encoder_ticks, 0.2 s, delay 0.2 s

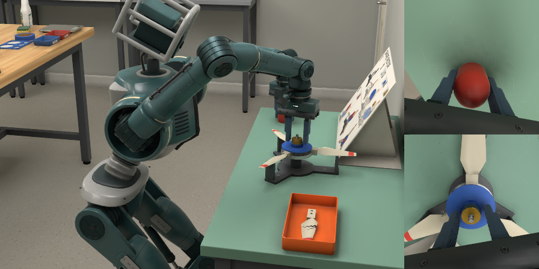R joints 136 3 -130 82 -35 71 156, 460 -5 98, 0 1 -100, -97 25 0, 42. L joints 130 80 -123 113 -82 92 93, 379 388 19, 1 0 -100, 87 -49 1, 49. Torso joints 258. Base. Camera 613 -1713 791, -23 90 -37, 97 24 -1
3596,2077,564,2982,1649,2856,3826,42,3522,2953,645,3338,1119,3098,3104,49,258,0,0,2048

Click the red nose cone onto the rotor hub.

3613,2081,576,2964,1659,2889,3818,43,3534,2930,666,3336,1145,3119,3124,39,258,0,0,2048
